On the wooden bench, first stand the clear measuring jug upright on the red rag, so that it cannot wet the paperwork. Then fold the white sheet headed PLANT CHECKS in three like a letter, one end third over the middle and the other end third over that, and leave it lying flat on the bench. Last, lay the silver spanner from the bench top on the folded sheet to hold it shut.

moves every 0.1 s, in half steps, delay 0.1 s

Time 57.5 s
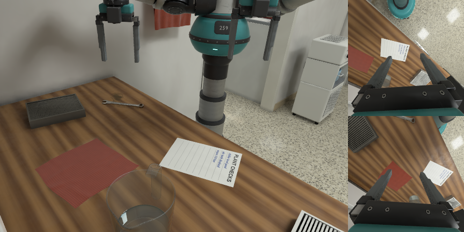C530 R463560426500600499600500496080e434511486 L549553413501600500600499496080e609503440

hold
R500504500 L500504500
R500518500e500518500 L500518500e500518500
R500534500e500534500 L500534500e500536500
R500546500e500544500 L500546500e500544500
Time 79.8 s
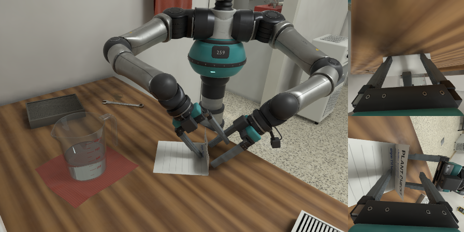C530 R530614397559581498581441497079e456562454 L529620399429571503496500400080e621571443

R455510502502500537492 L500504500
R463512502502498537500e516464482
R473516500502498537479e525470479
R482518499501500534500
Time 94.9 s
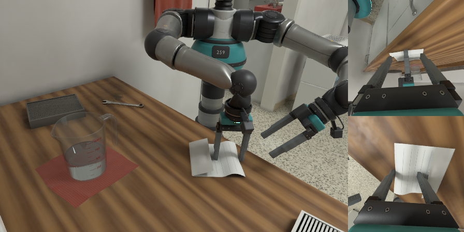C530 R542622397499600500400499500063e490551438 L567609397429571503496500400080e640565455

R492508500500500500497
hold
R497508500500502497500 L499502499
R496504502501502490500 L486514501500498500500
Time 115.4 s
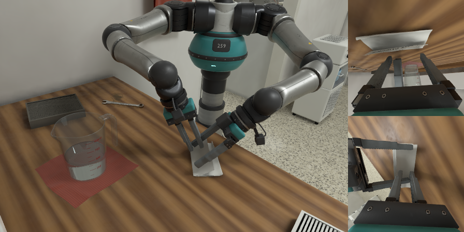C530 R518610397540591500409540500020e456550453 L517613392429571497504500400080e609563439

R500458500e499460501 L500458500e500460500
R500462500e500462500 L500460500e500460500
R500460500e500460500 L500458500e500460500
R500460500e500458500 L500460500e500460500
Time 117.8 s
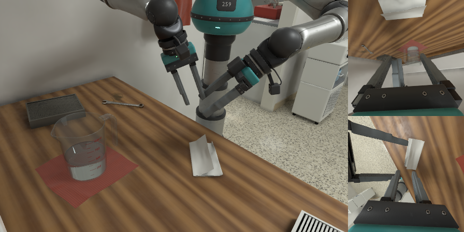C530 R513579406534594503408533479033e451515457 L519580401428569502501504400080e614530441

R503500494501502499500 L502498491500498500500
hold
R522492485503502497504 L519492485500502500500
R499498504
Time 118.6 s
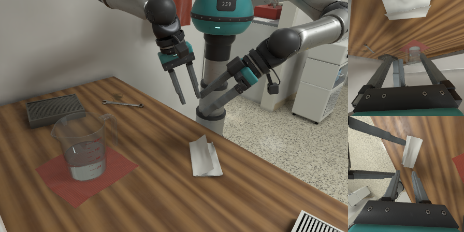C530 R511579406534594503408534480032e450516458 L523580400428569502501504400080e617531442

R444502511501496501500 L569492501
R446508524500488506503 L569494501e548492522
R448516547500474511500 L571494500e548490525
R449524570502464515503 L571492500e543490524
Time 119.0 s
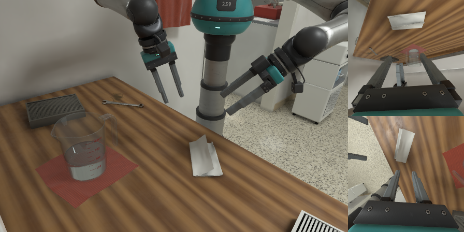C530 R499581411530595506409530471035e444515464 L538578400428569501501504400080e628529448

R448526577502462518500 L571492500e539488522
R448526577504460520500 L569492499e536492525
R449526576504460520500 L569494499e535494527
R450526579504460520504 L571496500
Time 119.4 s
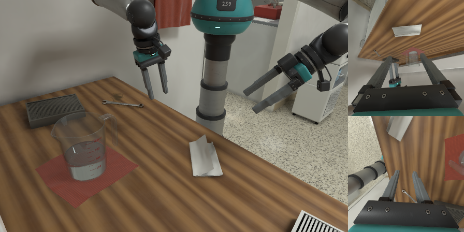C530 R487587428512598514418518445037e439515472 L554577400428569502501504400080e636527453

R449524576502460518500 L571494500
R449524576502460518500 L571492500
R449526576504460520500 L569492499
R449526573502462518503 L561494499
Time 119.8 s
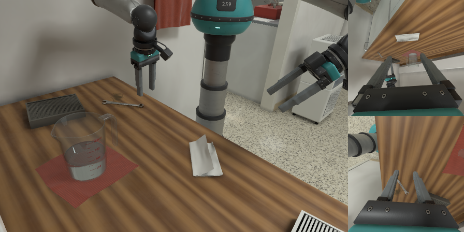C530 R476593445493598516437508423041e434515481 L570575400428569502501504400080e642526459

R449526573502462518500 L535498500
R451526571502462518500
R452528567502464518500
R457532561502466515500
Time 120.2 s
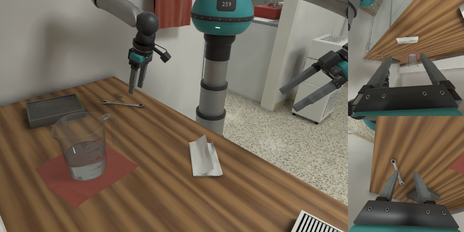C530 R466598459477596513458503409044e431516489 L574575400428569502501504400080e644526460

R463538555503470514500
R464542551502472513500
R467542548502474513500
R471536544500478511500
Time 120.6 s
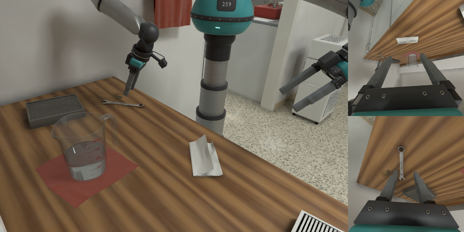C530 R457607471464593508480501402044e429517497 L574575399428569502501504400080e644526460

R484520523500486506500
R496506507
hold
hold
hold
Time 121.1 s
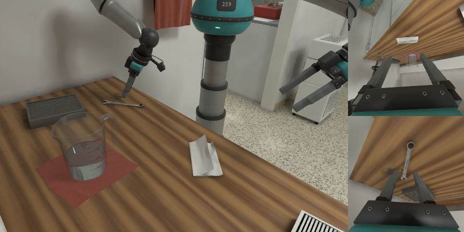C530 R455610476460591505488501401044e429518499 L574575400428569502501504400080e644526460

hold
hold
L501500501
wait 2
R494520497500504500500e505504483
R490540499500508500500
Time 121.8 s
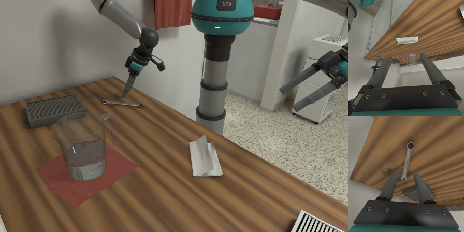C530 R455611476460591506488501401044e429518498 L574575400428569502501504400080e644526460

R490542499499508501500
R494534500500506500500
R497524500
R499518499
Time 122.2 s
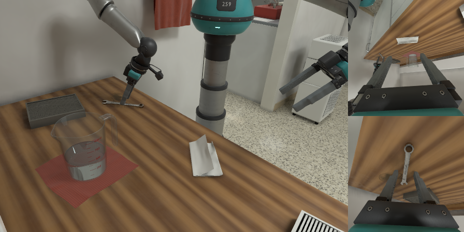C530 R453619476460591508483501402044e431521494 L574575400428569502501504400080e644526460

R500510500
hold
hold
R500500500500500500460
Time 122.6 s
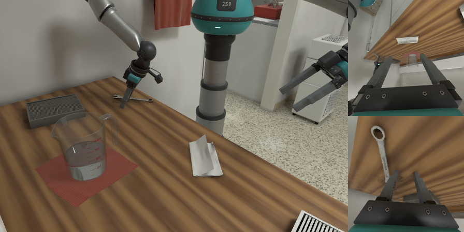C530 R453621476460591508483501402044e431522493 L574575400428569502501504400080e644526460

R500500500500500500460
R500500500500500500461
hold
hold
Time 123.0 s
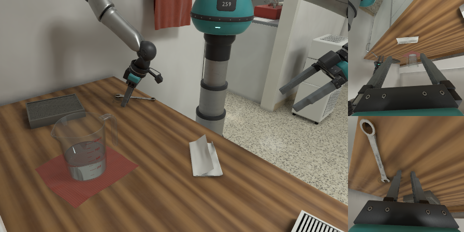C530 R453621476460591508483501402017e431522493 L574575400428569502501504400080e644526460

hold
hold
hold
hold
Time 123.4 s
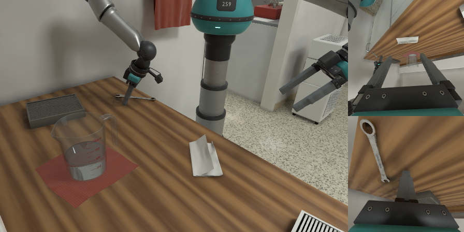C530 R453621476460591508483501402000e431522493 L574575400428569502501504400080e644526460

hold
R503486508500500500521
R506474520500500500531
R513480536
R519494550500502500534
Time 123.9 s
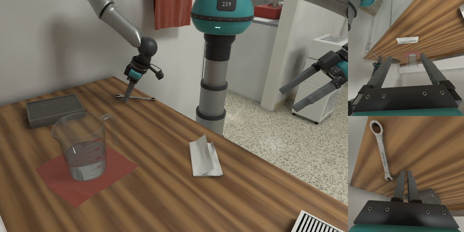C530 R454617480460591508483501402017e430520497 L574575400428569502501504400080e644526460

R522500556
R521500554500500500518
R516508539500500500500
R509518522
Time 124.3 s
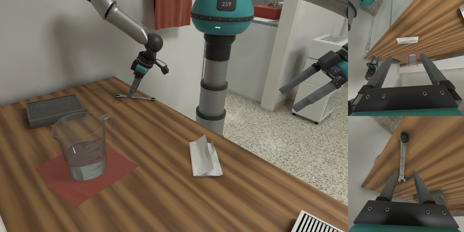C530 R458618490460591508482500402044e430522498 L574575400428569502501504400080e644526460

R505522510
R500518503
R500510500
hold
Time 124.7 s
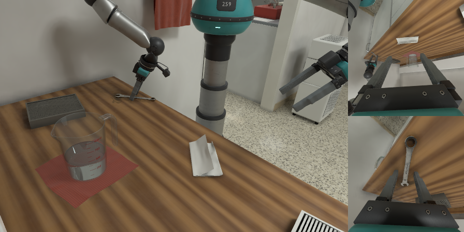C530 R459622492460591508482500402044e431525496 L574575400428569502501504400080e644526460

hold
R500500500500500500460
R500500500500500500460
R500500500500500500460
R500500500500500500467
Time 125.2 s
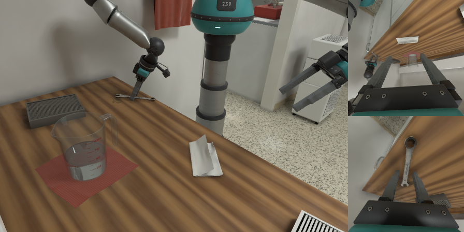C530 R459622492460591508482500402029e431525496 L574575400428569502501504400080e644526460

hold
hold
hold
hold
R501486499
